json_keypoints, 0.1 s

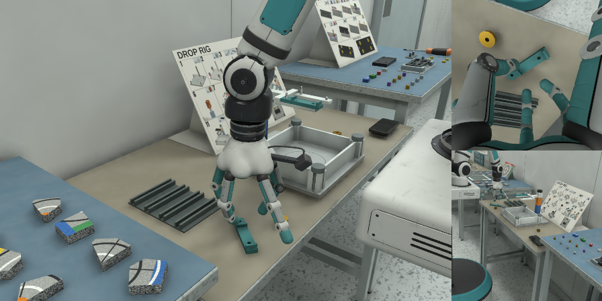R 389 132 62, 0 0 -100, 63 78 0, 46, tips 0 -31 147, 113 -37 129, 18 25 147, -18 25 146, -113 -37 129. Base. Camera 36 642 471, 56 -71 -42, -79 -62 0
{"arm": {"points": [389.1, 132.0, 182.2, 368.7, 106.3, 62.1, 410.1, 157.7, 62.2], "thumb": [0.0, -31.3, 146.7], "index": [113.2, -36.9, 128.8], "middle": [18.2, 25.1, 147.0], "ring": [-18.1, 24.8, 146.4], "little": [-112.9, -37.0, 129.0]}, "base": [0.0, 0.0, 0.000]}

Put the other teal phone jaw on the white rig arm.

{"arm": {"points": [388.6, 131.8, 167.3, 368.2, 106.0, 47.3, 409.1, 157.2, 47.3], "thumb": [0.0, -30.6, 145.9], "index": [112.9, -36.8, 129.1], "middle": [18.1, 25.0, 147.0], "ring": [-17.6, 24.1, 146.4], "little": [-113.0, -37.0, 129.2]}}
